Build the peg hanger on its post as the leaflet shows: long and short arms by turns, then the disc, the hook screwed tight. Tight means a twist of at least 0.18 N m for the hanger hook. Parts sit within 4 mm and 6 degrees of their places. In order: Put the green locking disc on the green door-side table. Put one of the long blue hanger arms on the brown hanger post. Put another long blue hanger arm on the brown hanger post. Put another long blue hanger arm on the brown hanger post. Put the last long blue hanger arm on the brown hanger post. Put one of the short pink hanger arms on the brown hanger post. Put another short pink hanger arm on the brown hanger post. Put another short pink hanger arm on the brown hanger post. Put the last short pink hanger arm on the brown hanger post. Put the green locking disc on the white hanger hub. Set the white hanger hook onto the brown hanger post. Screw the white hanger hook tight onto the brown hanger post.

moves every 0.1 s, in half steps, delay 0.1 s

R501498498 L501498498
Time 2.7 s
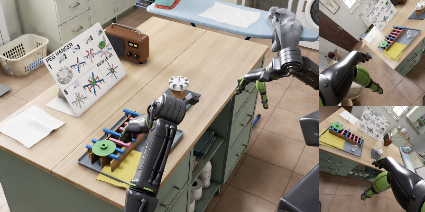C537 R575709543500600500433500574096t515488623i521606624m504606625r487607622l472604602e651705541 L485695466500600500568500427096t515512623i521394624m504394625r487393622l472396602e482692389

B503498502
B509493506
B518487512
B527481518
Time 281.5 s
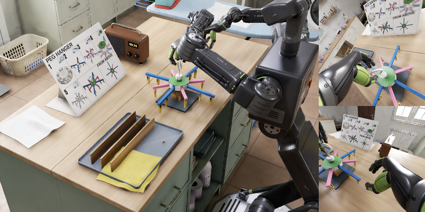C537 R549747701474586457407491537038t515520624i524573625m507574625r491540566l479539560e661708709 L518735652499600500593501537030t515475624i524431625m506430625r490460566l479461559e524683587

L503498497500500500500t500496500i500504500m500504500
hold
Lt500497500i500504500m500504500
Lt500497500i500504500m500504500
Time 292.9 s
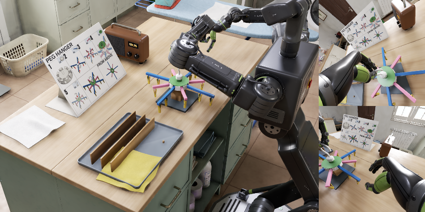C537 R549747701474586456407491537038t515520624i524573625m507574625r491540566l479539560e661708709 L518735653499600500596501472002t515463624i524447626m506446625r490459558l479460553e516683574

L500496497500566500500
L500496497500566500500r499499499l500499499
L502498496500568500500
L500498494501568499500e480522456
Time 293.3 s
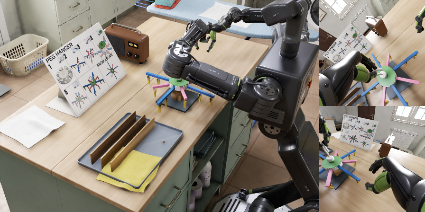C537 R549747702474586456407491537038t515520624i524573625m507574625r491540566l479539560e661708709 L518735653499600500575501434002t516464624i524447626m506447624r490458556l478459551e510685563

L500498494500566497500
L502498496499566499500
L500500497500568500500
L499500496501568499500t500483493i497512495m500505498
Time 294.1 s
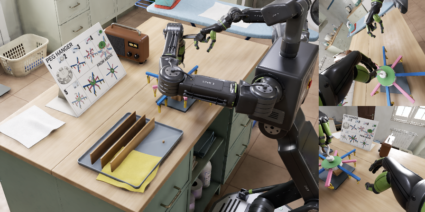C537 R549747702474586457407491537038t515520624i524573625m507574625r491540566l479539560e661708709 L518735652500600500478500402002t516463624i525447626m506447624r490457556l478458550e505699555

L500500497499568499500
L500500497499568499500
L500500497499568499500
L500500497499568501500
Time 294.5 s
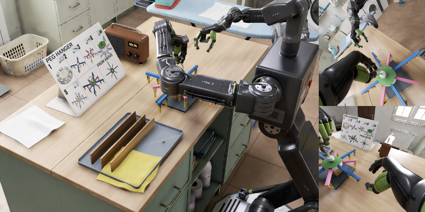C537 R549747701474586457407491537038t515520624i524573625m507574625r491540566l479539560e661708709 L518735652501600500433500425002t515463624i525447626m506447624r490457556l478458550e507704563

L502500496499564501500
L502500496500552500500
L502500496500540500500
L499500496500526500500
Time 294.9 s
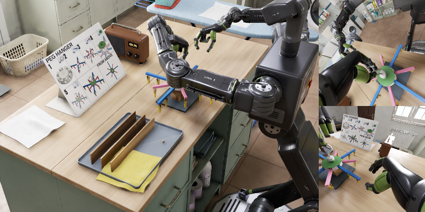C537 R550747702474586456407491537038t515520624i524573625m507574625r491540566l479539560e661708709 L518735653501600500408501460002t515463624i525447626m506447624r490457556l478458550e512704575

L499500496499514501500
L500500494499506501500
hold
L500500497
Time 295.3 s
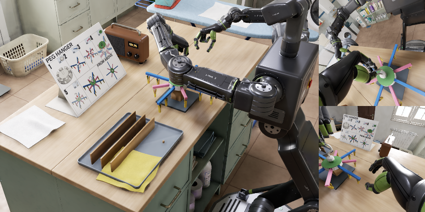C537 R549747702474586457407491537038t515520624i524573625m507574625r491540566l479539560e661708709 L518735652501600499405500469002t515463624i525447626m506447624r490457556l478458550e514703580

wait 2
Lt501486495i497509496m500504498
Lt500495499i499504499m500501500
Lt500501500i500499500m500499500
Lt500503500i500497500m500497500
Lt500505500i500495500m500495500
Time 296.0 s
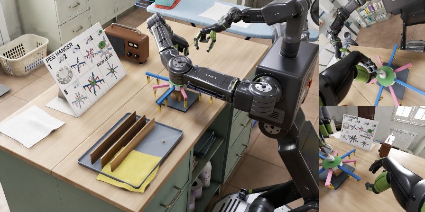C537 R549747702474586456407491537038t515520624i524573625m507574625r491540566l479539560e661708709 L518735653501600499405500469004t515465624i526446626m507446625r490457556l478458550e515703580

Lt500515500i500483499m500484500r500502503l500501501
Lt500522500i498470497m500472499r500502506l501502505
Lt500517500i498476498m500478500r500502506l500502504
Lt500509500i498489500m500489501r500500503l501501506
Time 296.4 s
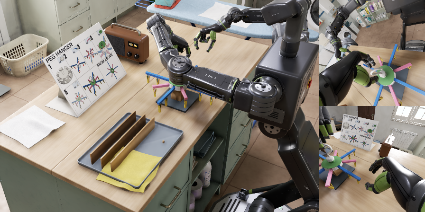C537 R549747702474586456407491537038t515520624i524573625m507574625r491540566l479539560e661708709 L517736653500600499405500469044t515482625i525423625m507424625r490459560l478460553e515704580

Li500501501m500499501r500500502
Li500503501r500500502l501501504
Ll500500502
Lm500501500r500500502
L502498496500492500500r500500502l500500501e496494493
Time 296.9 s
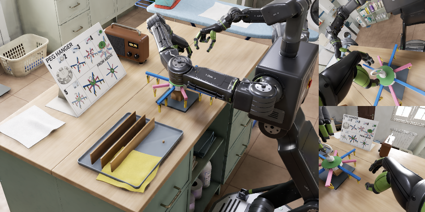C537 R549747702474586456407491537038t515520624i524573625m507574625r491540566l479539560e661708709 L518735653500600499405500469053t515487625i524419625m507419625r490460564l479461559e515703580

L502498496501480501500
L499498496501460501500
L499500496500440500500
L502498496500422500500e469500430
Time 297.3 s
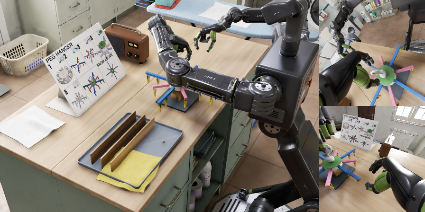C537 R549747702474586456407491537038t515520624i524573625m507574625r491540566l479539560e661707709 L518735653500600499409499459053t515487625i524419625m507420625r490460565l479461560e511704574

L502496496503412500500
L502496496503408500500
L503498497501408499500e489464447
L504498499501408499500
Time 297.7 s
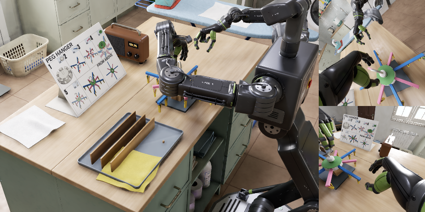C537 R549747701474586456407491537038t515520624i524573625m507574625r491540566l479539560e661708709 L517736652500600499448499415053t515487625i524420625m507420625r490460565l479461560e506702559

L503498497500412500500
L503498497500414500500
L501498499503412500500
L500498497503408500500
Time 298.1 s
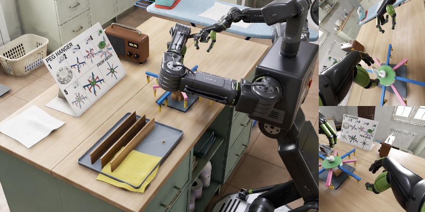C537 R549747702474586456407491537038t515520624i524573625m507574625r491540566l479539560e661708709 L518736652500600499520499402053t515487625i524420625m507420625r490460565l479461560e506692554

L500498497500406500500e527458552
L500498497500406500500
L500496497500406500500
L500498497500406500500e542478579
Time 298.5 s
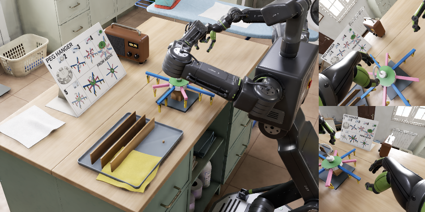C537 R549747701474586456407491537038t515520624i524573625m507574625r491540566l479539560e661708709 L518736652500600501578500437053t515487625i524420625m507420625r490460565l479461560e511683563

L500498497500404500500
L502498496499412501500
L503500497497422500500t500499500i500501500m500501500
L503500497499438499500t500488500i500512500m500512500
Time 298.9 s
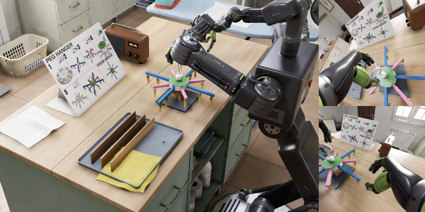C537 R549747702474586457407491537038t515520624i524573625m507574625r491540566l479539560e661708709 L518736652499600501600501501053t515487625i524420625m507420625r490460565l479461560e519681579

L502498496500460500500
L502498496500480500500t500489500i500510500m500507500
Lt500492498i500504499m499504498l500500499e510496510
Lt500498500i500502500m500502500l501500500
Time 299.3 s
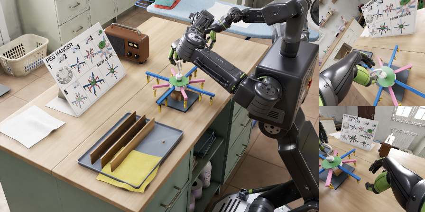C537 R549747702474586456407491537038t515520624i524573625m507574625r491540566l479539560e661708709 L518736653499600500594501533031t515476625i524431625m507430625r490460565l479461560e524683586

L500496497500500500500t500491498i499505499m500506499r500500499l500500499
L500498497t500499501i500503501m500503501r500500501l501500500
Lt500497500i500504500m500504500
Lt500499501i501503501m500504501
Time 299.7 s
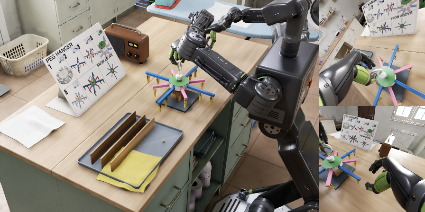C537 R549747701474586457407491537038t515520624i524573625m507574625r491540566l479539560e661708709 L518736653499600500594501534019t515469624i523435625m506435625r490460565l479461559e524682586

Lt500497500i500505500m500505500
Lt500496500i500505500m500505500
Lt499496500i500506500m500505500
Lt499496500i500506500m500505500
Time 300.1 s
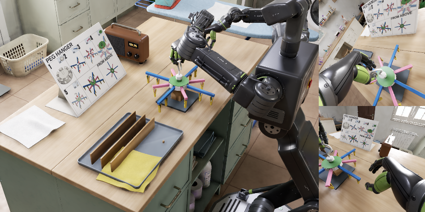C537 R549747702474586456407491537038t515520624i524573625m507574625r491540566l479539560e661708709 L518736653499600500594501534014t516468624i524439626m506439625r490460566l479461559e524682586

Lt500496500i500506500m500505500
Lt500499500i500506500m500505500
Lt500496499i499503499m500502499
Lt502483494i498509496m499507496r500500498l500500498
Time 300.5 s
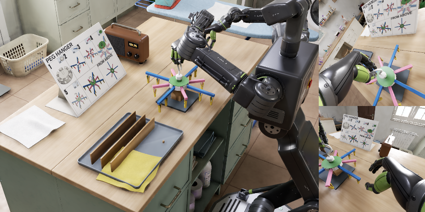C537 R549747702474586456407491537038t515520624i524573625m507574625r491540566l479539560e661708709 L518736653499600500594501534005t515465625i524446627m507445626r490460566l479461559e524682586

Lt504471487i496514493m499512493r500500497
Lt505466483i496515492m499514492l500500497
Lt505465483i496516492m499515492r500500497
Li496518492r500500497l501500497
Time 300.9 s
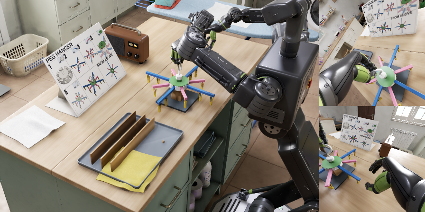C537 R549747702474586456407491537038t515520624i524573625m507574625r491540566l479539560e661708709 L518736653499600500594501534001t515463624i523447626m508446625r490460564l479461557e524682586

Lt504467484i496518492
Lm502515492r500500497l501499498
Ll500500498
hold
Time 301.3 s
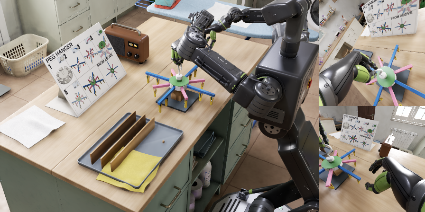C537 R549747701474586457407491537038t515520624i524573625m507574625r491540566l479539560e661708709 L518736653499600500594501534001t515464624i527448626m502447625r490460561l480461554e524682586

L503498497500502500500t504465483r500499497l500499498
L501496499501506499500
L500496497501514499500
L502498496500522500500t504466483i492518491r500499499l500499499
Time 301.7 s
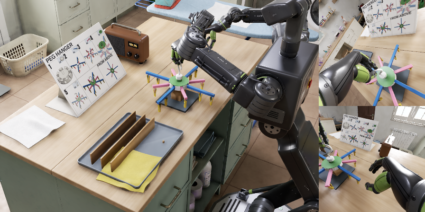C537 R549747702474586456407491537038t515520624i524573625m507574625r491540566l479539560e661708709 L518736653499600500595501532001t515463624i527448626m505447625r490459558l479460552e524682586

L502498496500528500500
L502496496500534500500
L502496496501536499500m500514492r500499499l500499500
L502496496501536499500
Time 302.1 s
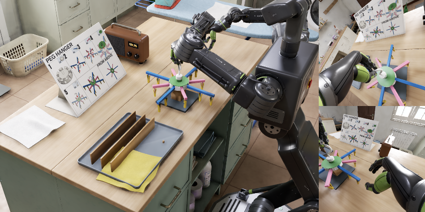C537 R549747702474586456407491537038t515520624i524573625m507574625r491540566l479539560e661708709 L518736653499600500599501516001t516463624i525447626m505447625r490459557l479459551e521681582

L502496496500536500500
L500496497500536500500
L500496497501536499500e487496471
L502496496501538499500t502466483i494520490m499512493r499499499
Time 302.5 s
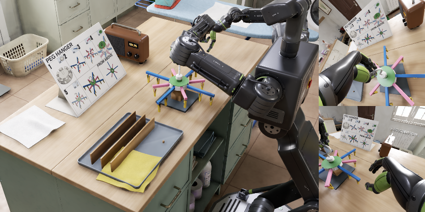C537 R549747702474586456407491537038t515520624i524573625m507574625r491540566l479539560e661708709 L518736652499600500599501485001t516463624i525447626m506448625r490458556l478458551e517681576

L502496496500532500500
L500496497500520500500
L501496499500514500500t501466483i496522489m503512493
L502496496500512500500
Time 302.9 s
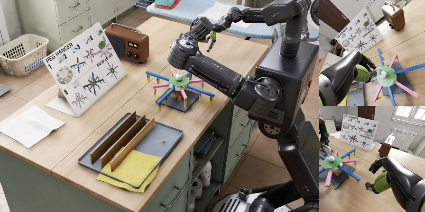C537 R549747701474586456407491537038t515520624i524573625m507574625r491540566l479539560e661708709 L518736652499600500593501463000t517463624i522445626m502450624r489457556l478458551e515681570

L502496496501512499500t500466483i496523489m502511494
L502496496501512499500t499466483m498508496
L502496496500512500500m497506497
L501496499500512500500
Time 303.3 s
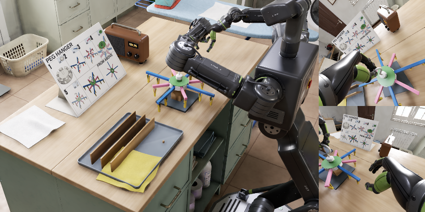C537 R549747702474586456407491537038t515520624i524573625m507574625r491540566l479539560e661708709 L518736652500600500589500455001t518463624i524445626m508449624r489457556l478458551e514682568

L501496499500514500500t498466483m499509495
L502498496500496500500
hold
hold
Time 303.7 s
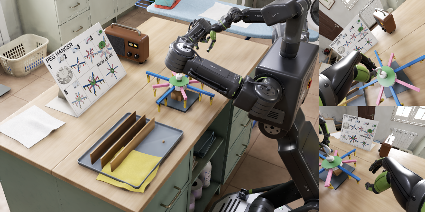C537 R549747701474586457407491537038t515520624i524573625m507574625r491540566l479539560e661708709 L518736652499600500588501452001t517463624i524445626m507449624r489457556l478458551e513682567

hold
hold
L502496496500506500500t498467484m498509496
L502496496500508500500
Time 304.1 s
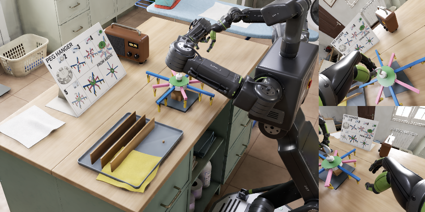C537 R549747702474586456407491537038t515520624i524573625m507574625r491540566l479539560e661708709 L518736652499600500588501453001t517463624i524445626m507449625r489457556l478458551e513682568

L500496497500510500500
L500498497500510500500
L500498497501510499500t497467483
L502498496501510499500
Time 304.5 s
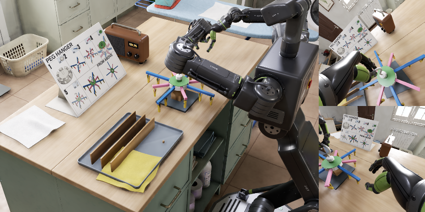C537 R549747702474586456407491537038t515520624i524573625m507574625r491540566l479539560e661708709 L518736653499600500585501447001t517463624i524445626m506449625r489457556l478458551e513683567

L502496496500510500500
L502496496500510500500
L502496496500508500500
L502496496500506500500
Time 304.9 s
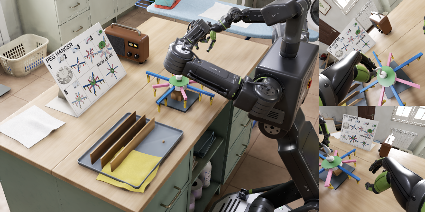C537 R549747702474586456407491537038t515520624i524573625m507574625r491540566l479539560e661708709 L518736652499600500581501442001t517463624i524445626m506449625r489457556l478458551e512683565

Lt496467483
L500496497501504499500
L499496496500506500500
hold
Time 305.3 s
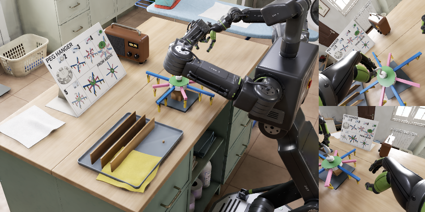C537 R549747702474586456407491537038t515520624i524573625m507574625r491540566l479539560e661708709 L518736653499600500580501440001t517463624i524445626m506449625r489457556l478458551e511684564

L502498496500504500500
Lt495467483m499507496
L500496494501504499500
L500496494500506500500
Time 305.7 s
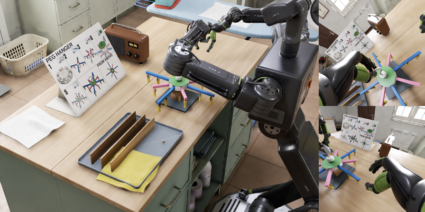C537 R549747702474586456407491537038t515520624i524573625m507574625r491540566l479539560e661708709 L518736652499600500579501438001t517463624i524445626m506449625r489457556l478458551e511684564

hold
L502498496500504500500
L502498496500504500500
L502498496500506500500
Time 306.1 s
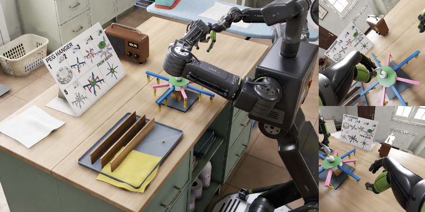C537 R549747702474586456407491537038t515520624i524573625m507574625r491540566l479539560e661708709 L518736652499600500577501436001t517463624i524445626m506449625r489457556l478458551e511684563

Lt494467483
L502498496500498500500
L502498496500498500500
hold
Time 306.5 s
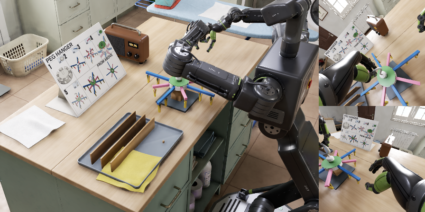C537 R549747702474586456407491537038t515520624i524573625m507574625r491540566l479539560e661708709 L518736652499600500577501436001t516463624i524445626m506449625r489457556l478458551e511684563

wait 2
L500498497500504500500
L500498497500506500500
L500498497500508500500
L502498496500508500500t493467484
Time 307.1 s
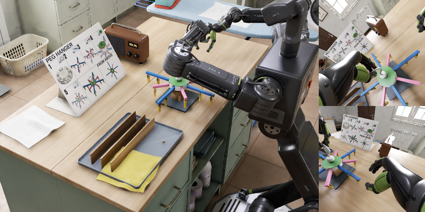C537 R549747702474586456407491537038t515520624i524573625m507574625r491540566l479539560e661708709 L518736653498600500576501435001t516463624i524445626m505449625r489457556l478458551e511684563

L500498494500506500500
L500498494500506500500
L502498496500508500500
L502498496499508499500
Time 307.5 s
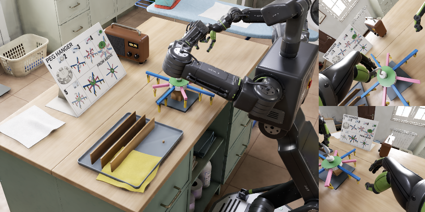C537 R549747702474586456407491537038t515520624i524573625m507574625r491540566l479539560e661708709 L518736652498600500573502432001t516463625i524445626m505449625r489457556l478458551e510685562

L500498494499508499500
L499498496
L499498496501504499500t493467482m500506497
hold
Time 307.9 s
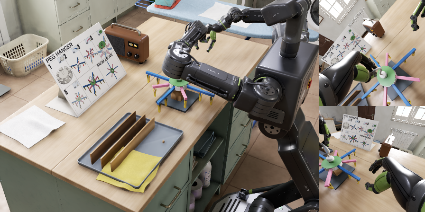C537 R549747702474586456407491537038t515520624i524573625m507574625r491540566l479539560e661708709 L518736652499600500570501429001t516463625i524445626m505449625r489457556l478458551e510685561

hold
hold
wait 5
Lt492467483i494524488m500506498
hold
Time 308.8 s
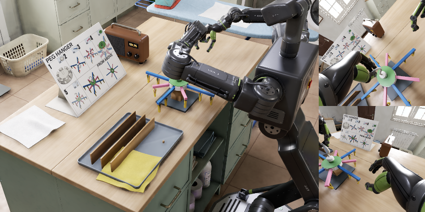C537 R549747702474586456407491537038t515520624i524573625m507574625r491540566l479539560e661708709 L518736652499600501570501429001t516463624i524445627m506449625r489457556l478458551e510685561

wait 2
Lt495483493i497512495m500503498
Lt500499500i499500500m499500500
Lt500502500i500498500m500498500
L502498496t499504500i500496500m500496500
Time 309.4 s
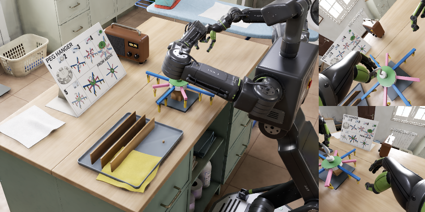C537 R549747702474586456407491537038t515520624i524573625m507574625r491540566l479539560e661708709 L518736652499600500570501429003t516464625i525445626m507449625r489457556l478458551e510685561

L502498496500502500500t498509499i500489499m500487500r500501502l500501501
Lt499521499i500480499m500478500r501503503l501502505
Lt499522500i499477499m500475500r500502506l500501503
Lt500515500i499483499m500481500r500501504l501502505
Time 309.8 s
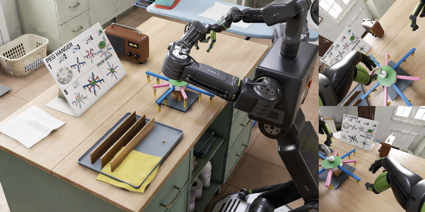C537 R549747701474586457407491537038t515520624i524573625m507574625r491540566l479539560e661708709 L518736652499600500569501428025t515474624i525433626m506436625r490458557l478459553e510685561

Ll500501504
Li500498500r500500502
Lr500500502
Lr500500502l501500501
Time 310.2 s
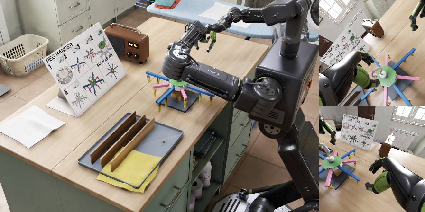C537 R549747702474586456407491537038t515520624i524573625m507574625r491540566l479539560e661708709 L518736652499600500569501428058t515489624i524417625m506417625r490460562l478461558e510685561

Lr500500502l501500501
Lr500500502
Lr500500502
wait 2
R503496497 L501492499
R506496500t500499500i500502500m500502500 L501484499
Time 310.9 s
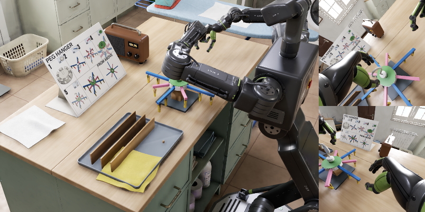C537 R549747702474586456407491537038t515520624i524573625m507574625r491540566l479539560e661708709 L518736652499600500569501428058t515489624i524417625m506417625r490460566l479461559e510685561

R508492503 L500470497
R510492505501502499500t500497500i500503500m500503500 L500458494
R513490505 L501448480500502500500
R517488506503502497500t500496500i500503500m500503500 L501446466500504500500t500501500i500499500m500499500
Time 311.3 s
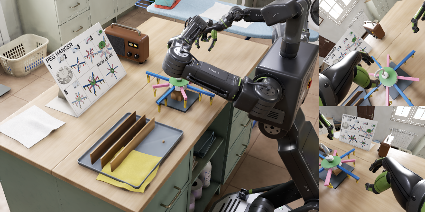C537 R551746703474587457408491538042t515518624i524576625m507576625r491540566l479539560e662708709 L518729652499600500569501428058t515489624i524417625m506417625r490460566l479461559e510683561

R518484508503502497500 L497464448500508500500e494482450
R520484509503502497500t500496500i500504500m500504500 L495482433500510500500t500502500i500498500m500498500
R520486509 L491494426500510500500
R520488509500502497500t500496500i500504500m500503500 L492498428500512500500t500502500i500498500m500498500
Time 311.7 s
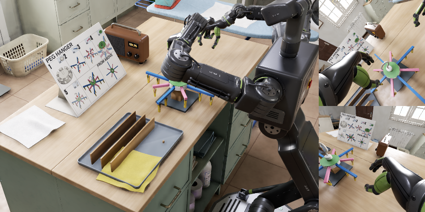C537 R555744705475588459408492539049t515515624i524579625m507579625r491540566l479539560e665708708 L517723642499600501566501424059t515490624i524416625m506416625r490460566l479461559e509680550

R519488512502502496500 L494500426499512499500t500502500m500498500
R519488512503502497500t500496500i500503500m500503500 L495498425499510499500t500502500i500498500m500498500
R518488510501502499500 L496496426499510499500t500502500
R518488510501502499500t501496500i500503500m500504500 L496498426500512500500t500502500i500498500m500498500
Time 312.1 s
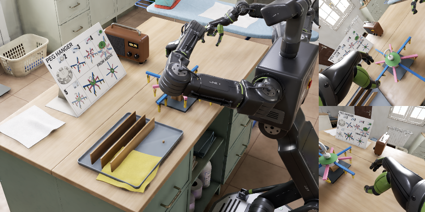C537 R559741708477589460409494540057t514510624i524583625m507583625r491540566l479539560e668708707 L515723625499600501558501419064t515493624i524414625m506414625r490460566l479461559e507683533

R519488512502502496500 L496498426500512500500e511514421
R519488512502502496500t500496500i500504500m500504500 L498500425499510499500t500502500i500498500m500498500
R519488512503502497500 L498498428499510499500
R519488512t500497500i500504500m499503500 L496498429499512499500t500502500i500498500m500498500
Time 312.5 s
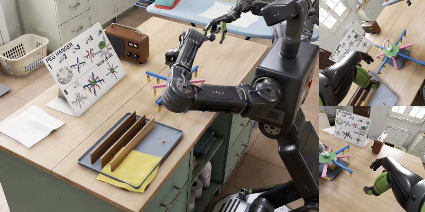C537 R563740711478589461409495541064t515507624i524586625m507586625r491540566l479539560e670707706 L515723611499600501552501415067t515494624i524412625m506412625r490460566l479461559e509687516

R520488509501502499500 L495500431499512499500
R517488509t500498500i500502500m500502500 L495502436500510500500t500502500i500498500
R514490506500502497500 L496500446500506500500m500499500
R510492505i500501500m500502500 L496498457500504500500
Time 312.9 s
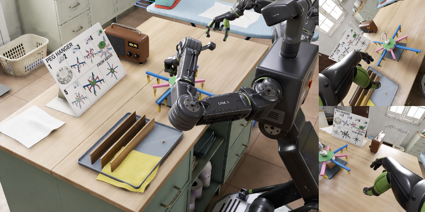C537 R567737714478590463410496543070t515504624i524590625m506589625r491540566l479539560e673707705 L514723595499600501544501410072t515496624i524410625m507410625r490460566l479461559e515692501

R506494503501500499500t500499500m500501500 L498498472499504499500
R504496499 L501500480
R503496497
hold
